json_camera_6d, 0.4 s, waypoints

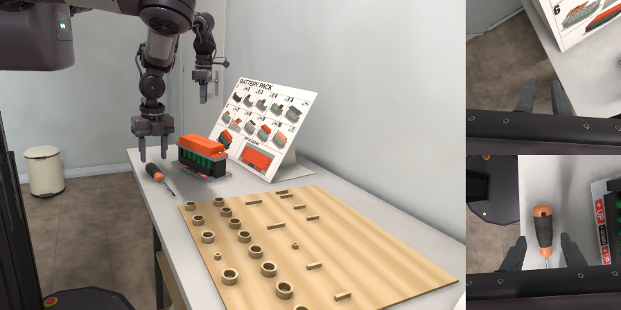R -234 3 914, -8 92 38, 84 -14 52, 50. L -118 -222 1245, -5 94 33, -12 33 -94, 23. Base. Camera 389, 5 -94 -34
{"right": {"position": [-0.234, 0.003, 0.914], "rotation": [-0.530, -0.362, 0.767, 0.845, -0.143, 0.516], "gripper": 0.050}, "left": {"position": [-0.118, -0.222, 1.245], "rotation": [0.991, 0.085, -0.099, -0.122, 0.326, -0.937], "gripper": 0.023}, "base": [0.000, 0.000, 0.000]}

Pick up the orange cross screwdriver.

{"right": {"position": [-0.235, 0.049, 0.931], "rotation": [-0.537, -0.360, 0.763, 0.840, -0.144, 0.523], "gripper": 0.050}, "left": {"position": [-0.118, -0.222, 1.245], "rotation": [0.991, 0.085, -0.099, -0.122, 0.328, -0.937], "gripper": 0.023}, "base": [0.000, 0.000, 0.000]}
